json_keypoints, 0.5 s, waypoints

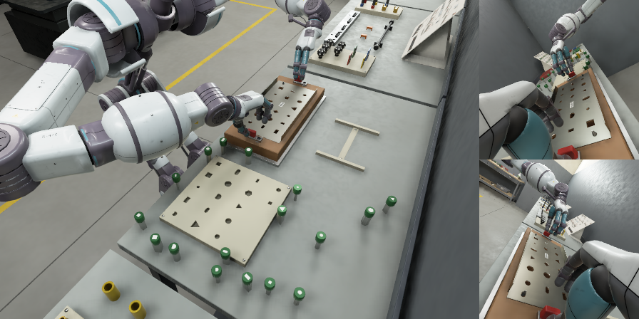R 512 -45 945, 5 30 -95, 17 94 31, 50, tips 21 23 153, 30 93 155, 6 93 154. L 481 325 943, 10 -30 -95, -32 89 -32, 49, tips 21 -24 153, 30 -93 154, 6 -93 154. Base. Camera 925 -699 1567, -41 57 -71, 82 58 0
{"right": {"points": [506.1, -80.9, 1058.9, 506.3, -77.1, 934.0, 518.0, -11.9, 955.4], "thumb": [20.9, 22.7, 153.4], "index": [30.1, 92.7, 154.7], "middle": [6.2, 92.8, 154.4]}, "left": {"points": [468.8, 361.1, 1057.2, 470.2, 356.3, 932.5, 492.5, 294.5, 954.3], "thumb": [21.1, -23.6, 152.9], "index": [30.1, -93.2, 154.4], "middle": [6.1, -93.4, 154.2]}, "base": [0.0, 0.0, 0.000]}

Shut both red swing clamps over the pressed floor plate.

{"right": {"points": [501.7, -48.5, 1051.8, 502.2, -44.6, 927.0, 513.6, 20.1, 948.2], "thumb": [21.7, 23.5, 153.5], "index": [30.1, 92.8, 154.7], "middle": [6.2, 92.9, 154.3]}, "left": {"points": [469.7, 328.8, 1050.8, 471.4, 324.4, 926.0, 493.6, 262.2, 947.8], "thumb": [21.3, -24.0, 152.9], "index": [30.1, -93.3, 154.3], "middle": [6.1, -93.5, 154.1]}, "base": [0.0, -0.2, 0.000]}
